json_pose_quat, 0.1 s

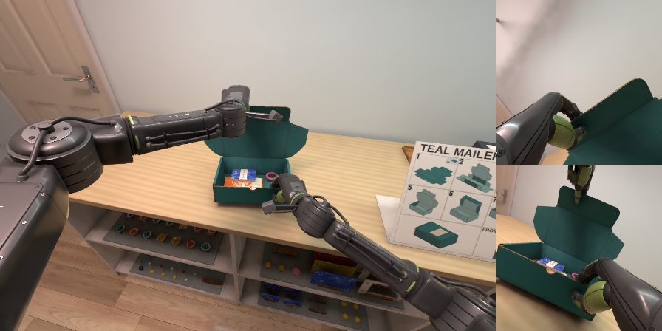R 566 -84 930, 44 29 -85, 90 -5 44, 2, tips 16 39 123, 24 56 125, 6 56 124, -10 41 63, -21 39 57. L 733 14 1128, 64 -3 -76, -76 4 -64, 0, tips 14 -39 123, 22 -51 124, 7 -51 124, -10 -43 56, -22 -42 51. Base. Head 0 41. Camera 108 -1 1450, 75 0 -66, 0 -100 0
{"right": {"position": [0.566, -0.084, 0.930], "rotation": [0.057, 0.676, 0.685, 0.264], "gripper": 0.002, "thumb": [0.016, 0.039, 0.123], "index": [0.024, 0.056, 0.125], "middle": [0.006, 0.056, 0.124], "ring": [-0.010, 0.041, 0.063], "little": [-0.021, 0.039, 0.057]}, "left": {"position": [0.733, 0.014, 1.128], "rotation": [0.239, -0.649, 0.679, -0.247], "gripper": 0.000, "thumb": [0.014, -0.039, 0.123], "index": [0.022, -0.051, 0.124], "middle": [0.007, -0.051, 0.124], "ring": [-0.010, -0.043, 0.056], "little": [-0.022, -0.042, 0.051]}, "base": [0.000, 0.000, 0.000], "head": [-0.001, 0.720]}

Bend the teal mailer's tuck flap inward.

{"right": {"position": [0.563, -0.084, 0.923], "gripper": 0.000, "thumb": [0.017, 0.047, 0.121], "index": [0.023, 0.050, 0.124], "middle": [0.006, 0.053, 0.123], "ring": [-0.010, 0.041, 0.062], "little": [-0.021, 0.040, 0.056]}, "left": {"position": [0.731, 0.014, 1.128], "thumb": [0.016, -0.061, 0.112], "index": [0.020, -0.039, 0.119], "middle": [0.005, -0.035, 0.115], "ring": [-0.011, -0.042, 0.057], "little": [-0.021, -0.042, 0.051]}, "head": [0.002, 0.720]}
